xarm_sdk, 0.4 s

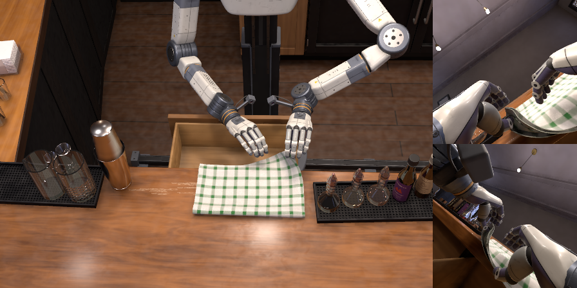R 605 11 1069, 69 47 -56, 46 31 83, 55, tips 15 12 124, 21 81 125, 4 82 125, -13 82 121, -27 85 109. L 644 103 1112, 82 -12 -56, -55 9 -83, 30, tips 15 -24 124, 21 -69 125, 4 -70 125, -13 -70 122, -27 -72 109. Base. Camera 1639 40 2453, -61 -10 -79, -7 100 -7
right.set_servo_cartesian([604.6, 11.2, 1068.7, 123.8, 0.0, 124.3])
right.set_gripper_position(484)
right.move_thumb(15.1, 11.9, 124.3)
right.move_index(21.0, 81.2, 125.0)
right.move_middle(4.0, 81.9, 125.4)
right.move_ring(-12.5, 82.5, 121.4)
right.move_little(-27.4, 84.9, 109.4)
left.set_servo_cartesian([644.1, 103.2, 1112.5, -123.9, 0.3, -98.7])
left.set_gripper_position(266)
left.move_thumb(14.7, -24.3, 124.1)
left.move_index(21.0, -69.1, 125.0)
left.move_middle(4.1, -69.6, 125.1)
left.move_ring(-12.5, -69.6, 121.9)
left.move_little(-27.1, -72.0, 109.5)
base.move(0.0, 0.0, 0.0)

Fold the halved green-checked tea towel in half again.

right.set_servo_cartesian([604.6, 11.1, 1068.7, 123.8, 0.0, 124.3])
right.set_gripper_position(491)
right.move_thumb(15.2, 11.3, 124.3)
right.move_index(21.0, 81.4, 125.1)
right.move_middle(4.0, 82.4, 125.4)
right.move_ring(-12.5, 82.9, 121.4)
right.move_little(-27.3, 84.8, 109.4)
left.set_servo_cartesian([641.3, 109.0, 1107.9, -124.0, 0.3, -98.8])
left.move_thumb(15.0, -23.4, 124.2)
left.move_index(21.0, -69.2, 125.0)
left.move_middle(3.6, -69.8, 125.3)
left.move_ring(-12.5, -69.4, 121.9)
left.move_little(-27.1, -71.4, 109.5)
base.move(0.0, -0.1, 0.0)
